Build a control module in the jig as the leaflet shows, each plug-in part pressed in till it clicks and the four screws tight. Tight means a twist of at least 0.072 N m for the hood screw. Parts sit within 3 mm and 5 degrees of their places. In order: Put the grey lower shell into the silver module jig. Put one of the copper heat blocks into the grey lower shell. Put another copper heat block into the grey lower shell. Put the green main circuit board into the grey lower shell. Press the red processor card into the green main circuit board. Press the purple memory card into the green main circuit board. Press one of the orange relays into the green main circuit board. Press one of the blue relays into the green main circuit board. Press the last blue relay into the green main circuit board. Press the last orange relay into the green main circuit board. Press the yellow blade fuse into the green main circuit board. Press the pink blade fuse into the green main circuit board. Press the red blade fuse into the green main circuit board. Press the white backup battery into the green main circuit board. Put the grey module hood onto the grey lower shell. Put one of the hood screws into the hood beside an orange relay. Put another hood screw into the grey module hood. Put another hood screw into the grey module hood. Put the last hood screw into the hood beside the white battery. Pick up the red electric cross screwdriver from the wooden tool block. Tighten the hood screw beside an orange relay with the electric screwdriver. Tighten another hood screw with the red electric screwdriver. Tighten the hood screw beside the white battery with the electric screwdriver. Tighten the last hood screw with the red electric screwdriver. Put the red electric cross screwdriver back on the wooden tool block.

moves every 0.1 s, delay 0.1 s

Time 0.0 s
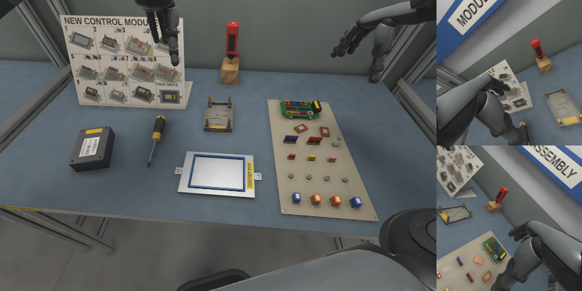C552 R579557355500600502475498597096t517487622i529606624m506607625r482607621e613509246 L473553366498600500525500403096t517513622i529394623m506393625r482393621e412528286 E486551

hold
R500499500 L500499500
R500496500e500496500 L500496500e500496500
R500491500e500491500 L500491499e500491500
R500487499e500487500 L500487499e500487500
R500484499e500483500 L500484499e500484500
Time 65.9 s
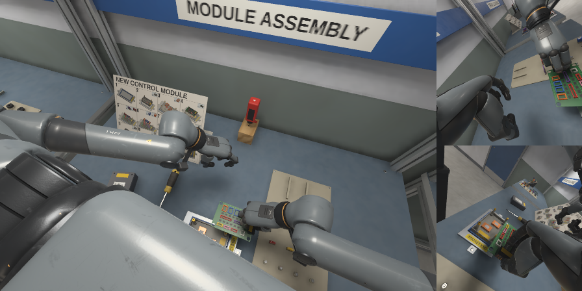C557 R529658281499600500405499533016t517530623i525562625m506562624r487542557e618585223 L503640324502600503402503482016t518476608i526431609m506456575r487460567e395561300 E529556

R457500476 L482470537500495500500
R468508483 L481469537500494500500
R481516491 L480470536499495501500
R492518496500500501500 L481470536499495501500
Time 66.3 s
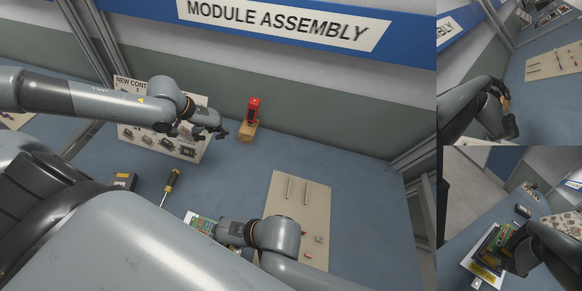C557 R508659270499600501405499533016t517530623i525562625m506562624r487542557e608599221 L494625344501600503404502473016t518476608i526431609m506456575r487460567e397540302 E529556

R498515499 L482469536499495501500
R500508500 L483471533499495501500
R500502500 L485475529500496501500
L489482521500497501500
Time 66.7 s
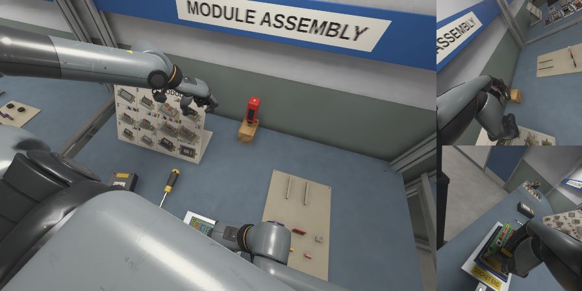C557 R506665269499600500406498533016t517530623i525562625m506562624r487542557e605602220 L486613358500600502406501467016t518476608i526431609m506456575r487460567e398528300 E529556

L494490512499498500500
L497495506
hold
hold
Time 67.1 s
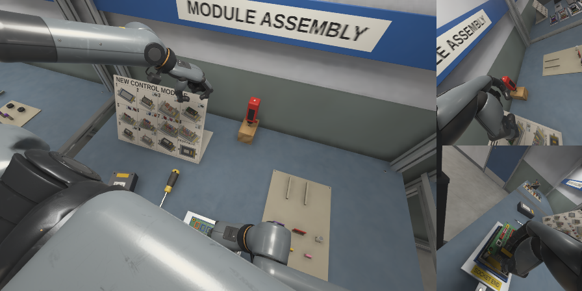C557 R506665269498600501405498533016t517530623i525562625m506562624r487542557e606602220 L482606366500600501407500463016t518476608i526431609m506456575r487460567e399528300 E529556

hold
R501504502500499502500
R501507504500498503500
R501504504500499503500
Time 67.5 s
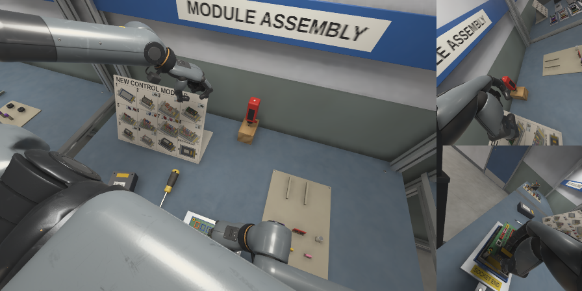C557 R506666270497600501405497532016t517530623i525562625m506562624r487542557e606601220 L482606366499600501407500463016t518476608i526431609m506456575r487460567e399527300 E529556

hold
R500500500
L500500499
Rt501519494m500491496r500501499
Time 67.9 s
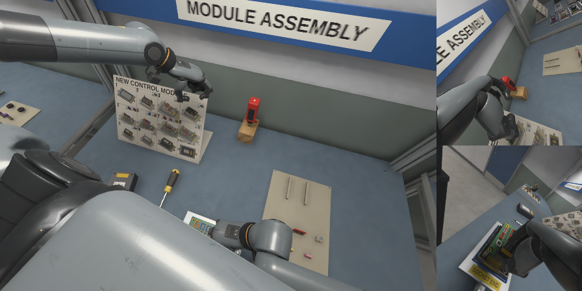C557 R506667270495600500405495531016t517530623i525562625m506562624r487542557e606601221 L482606366499600501407500463016t518476608i526431609m506456575r487460567e399527300 E529556

R500500499500499500500
R500500498
hold
hold
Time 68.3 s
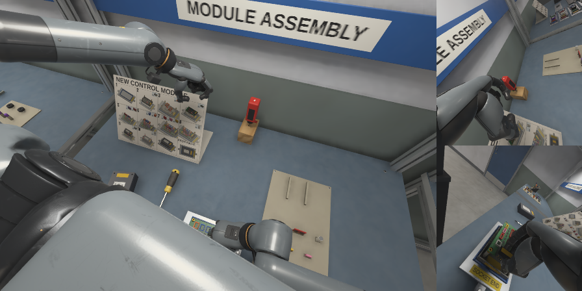C557 R506667270495600500405495530016t516530623i525562625m506562625r486543556e606601221 L482607366499600501407500463016t518476608i526431609m506456575r487460567e399527300 E529556

hold
R500499500501501500500
R500499501501502500500
hold
hold
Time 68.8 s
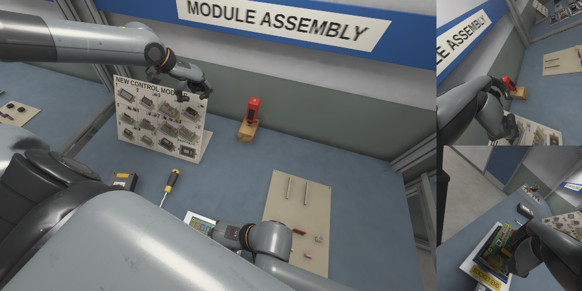C557 R506667270495600501405495531016t516530623i525562625m506562625r486543556e606601220 L482607366499600501407500463016t518476608i526431609m506456575r487460567e399528300 E529556

hold
hold
R500502500
R500505499500501501500
R499506499
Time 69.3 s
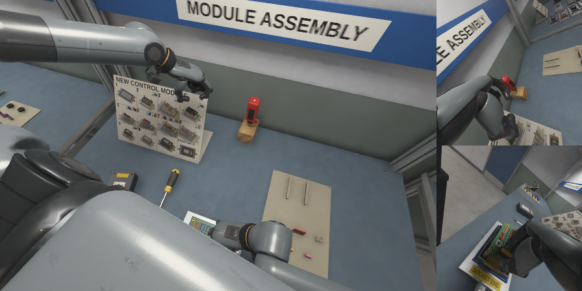C557 R506667270495600501405495532016t516530623i525562625m506562625r486543556e606601220 L482607366499600501407500463016t518476608i526431609m506456575r487460567e399528300 E529556

R500506500
R500508500
R500512500
R500514500
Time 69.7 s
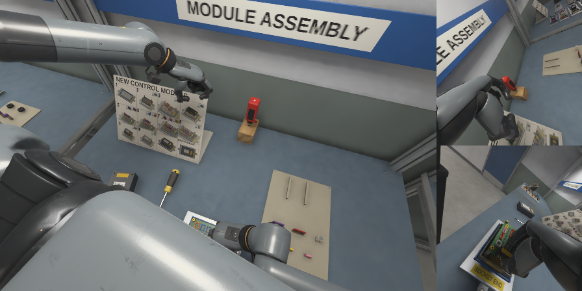C557 R506671270494600501406494533016t516530623i525562625m506562625r486543556e605602219 L482607366499600501407500463016t518476608i526431609m506456575r487460567e399527300 E529556

R500515500
R500512500
R500508499
R500504499
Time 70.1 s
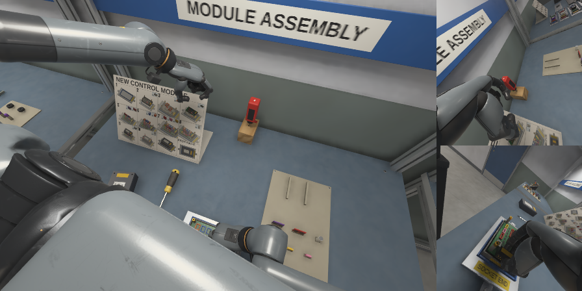C557 R506677270494600501406494533016t516530623i525562625m506562625r486543556e603604219 L482607366499600501407500463016t518476608i526431609m506456575r487460567e399527300 E529556

hold
Rt503518494i499489496
hold
R500501500t502514496i499492497m500493497
Rt500505499i500498499m500498499
R500500500t499500500i500501500m500501500
Rt500499500i500502500m500501500
Rt500498500i500502500m500502500
Rt500498500i500502500m500502500
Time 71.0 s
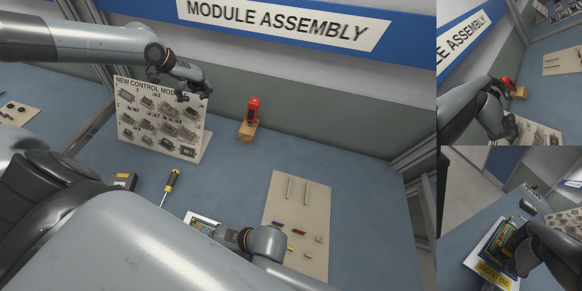C557 R506677270494600501406494533020t516528623i525564625m506564625r486543556e603604219 L482607366499600501407500463016t518476608i526431609m506456575r487460567e399528300 E529556

Rt500495500i501506500m500506500r500499502
Rr500499505
Rt500498500r500499505
Ri500501500r500499505
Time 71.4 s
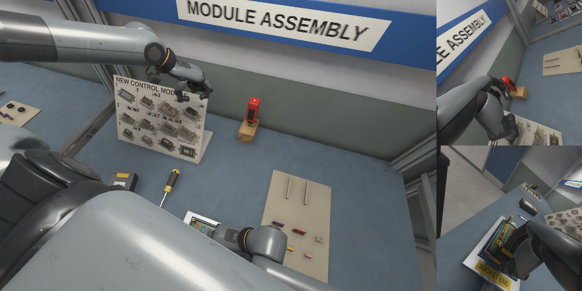C557 R506678270494600501406494533030t516523623i526570625m506569625r487542559e603604219 L482607366499600501407500463016t518476608i526431609m506456575r487460567e399528300 E529556

Rr500499505
Rr500499505
hold
hold
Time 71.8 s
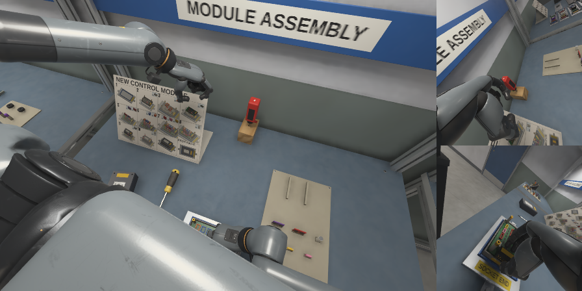C557 R506678270494600501406494533030t516524623i526570625m506570625r487541565e603604219 L482607366499600501407500463016t518476608i526431609m506456575r487460567e399527300 E529556

R500489500
R500478500
R502469501499501499500
R506466502499503499500t500503500i500497500m500497500
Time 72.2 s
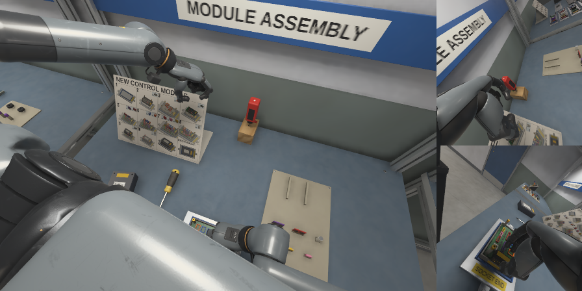C557 R506671270494600501406494533030t516524623i526570625m506570625r487541566e604603219 L482607366499600501407500463016t518476608i526431609m506456575r487460567e399527300 E529556

R514474503500509500500t500505500i500495500m500495500
R523486503500515500500m500495500
R527495503500517500500t500504500i500496500m500496500
R527500503499518500500t501504499m500498499
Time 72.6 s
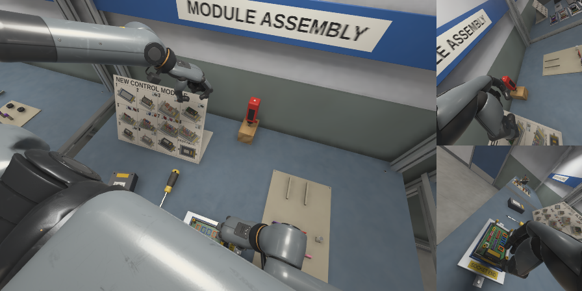C557 R512662271495600501411495545022t516528623i525566625m506566625r487541566e608599212 L482607366500600501407500463016t518476608i526431609m506456575r487460567e399528300 E529556

R527503504499518499500t500501500m500499500
R526503505500518499500t501503499i500498499m500498499
R526504505500518499500t501508498i500495499m500495499r500500498
R526504504500517499500t501500500i500499500m500499500r500500501
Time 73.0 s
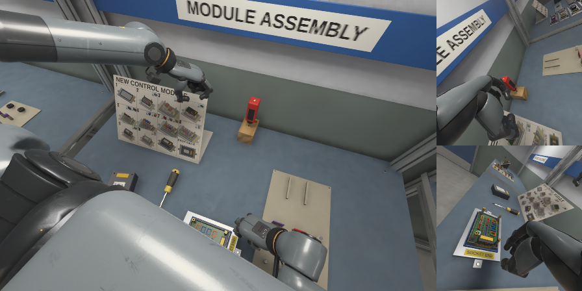C557 R525662273495600502429496570015t517531623i525563624m506563624r487541566e609598199 L482607366499600501407500463016t518476608i526431609m506456575r487460567e399528300 E529556

R527504504500518499500t500503500i500498500m500499500r500500499
R527503504500518499500t499495502i500503501m500503501r500500501
R527503504500518499500
R527503505500518499500
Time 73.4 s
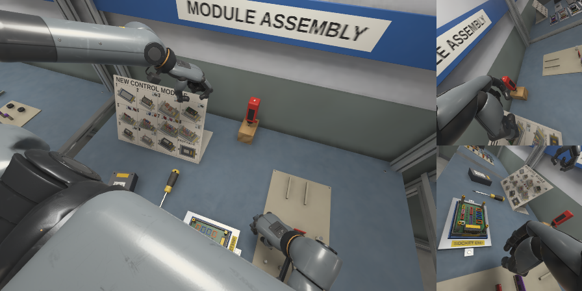C557 R536664276497600502450497587013t517532623i525562624m506562624r487541566e606597189 L482607366499600501407500463016t518476608i526431609m506456575r487460567e399528300 E529556

R527504506500518499500
R526504506500518499500
R526503505500518500500e492501489
R527502503499518500500
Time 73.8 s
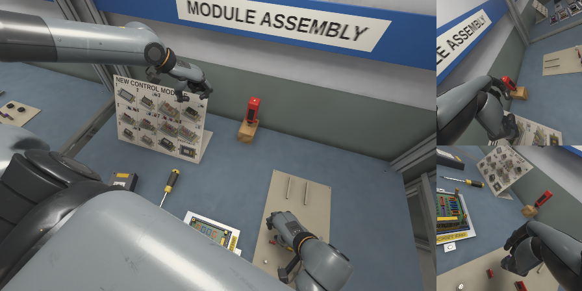C557 R547665278498600502472497596017t517530624i525564625m506564625r487541566e602598181 L482607366499600501407500463016t518476608i526431609m506456575r487460567e399528300 E529556

R527502503499518499500
R527503503500518499500
R526503503500517499500
R525503504500518499500
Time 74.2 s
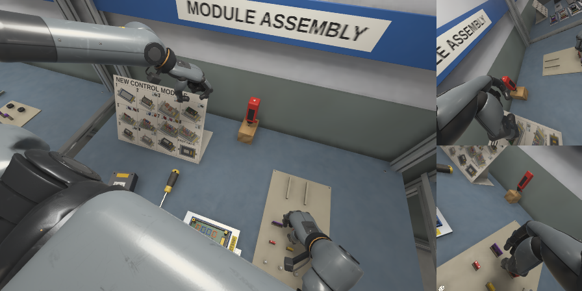C557 R560666280499600502503498600017t517530624i525564625m506564625r487541566e599598177 L482607366499600501407500463016t518476608i526431609m506456575r487460567e399528300 E529556

R525506505500517499500
R525510505499516499500
R520513504499512499500
R513516502500508499500
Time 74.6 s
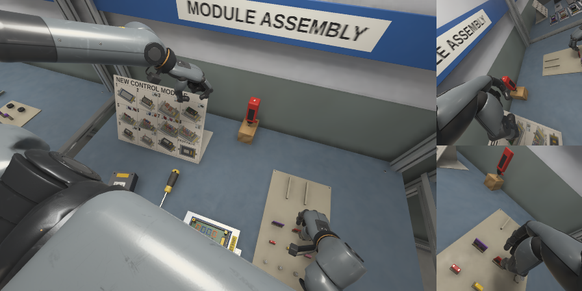C557 R570669282500600501525499597017t517530624i525564625m506564625r487541566e594602175 L482607366499600501407500463016t518476608i526431609m506456575r487460567e399528300 E529556

R505516501
R501514501500502500500
R500507500
R500502500
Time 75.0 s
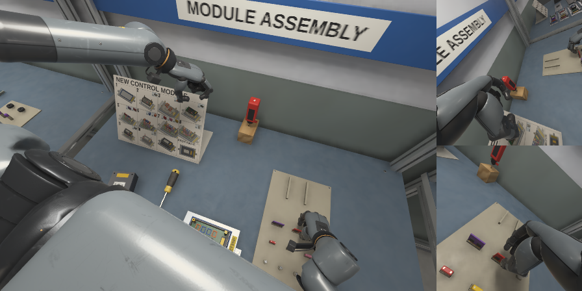C557 R573676282500600501533499594017t517530624i525564625m506564625r487541566e590605176 L482607366499600501407500463016t518476608i526431609m506456575r487460567e399528300 E529556

hold
hold
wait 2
R500503499501499500500
R499507499
